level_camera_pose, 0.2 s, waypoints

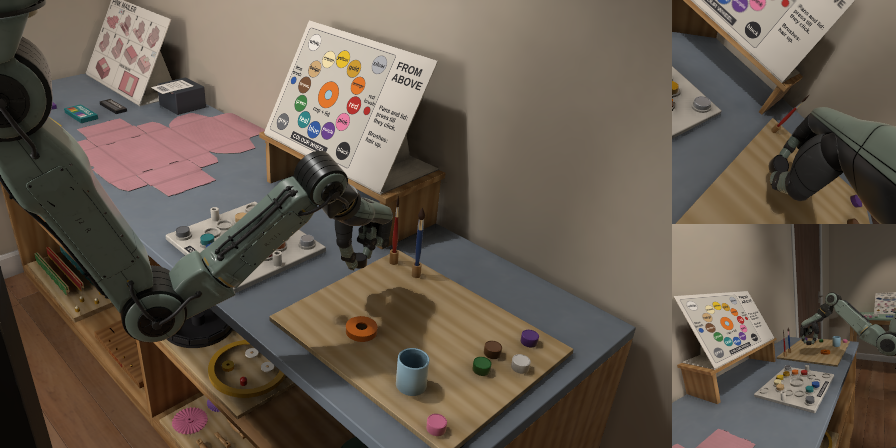R 58 724 1094, 4 100 3, 66 -4 75, 13, tips 20 34 148, 20 78 150, 8 54 76, -13 51 68. Base. Camera 831, 1 51 86, 100 -2 0
R515681523504600503566496575013t500500500i500500500m500500500r500500500 B500500500

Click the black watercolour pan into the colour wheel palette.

R498681527502600503552496585000t502518495i503482495
